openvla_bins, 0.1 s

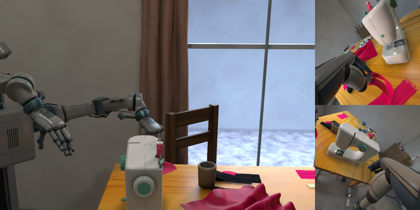R -325 137 1238, 0 96 26, 94 9 -34, 93, tips 15 -10 122, 21 103 119, 4 105 123, -13 105 119, -28 101 98. L -20 184 1584, 11 99 13, -63 -3 77, 0, tips 17 -44 118, 23 -55 121, 4 -48 122, -12 -48 120, -28 -50 106. Camera 1488, 0 -96 -26

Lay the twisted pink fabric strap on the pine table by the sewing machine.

128 128 128 128 128 128 255 128 128 128 128 128 128 128 128 128 128 128 128 128 128 128 124 135 126 129 128 129 1 128 128 128 128 128 128 128 128 128 128 128 128 128 128 128
